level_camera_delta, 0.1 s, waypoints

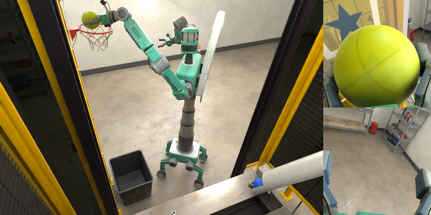R -34 841 2067, -97 22 11, 8 -12 99, 116. L -424 374 1253, -98 17 7, 7 0 100, 103. Base. Camera 1591, 0 63 78, 100 0 0

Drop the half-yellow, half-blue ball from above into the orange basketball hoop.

R500500500500500500500 L500508499499500498513 B500500500
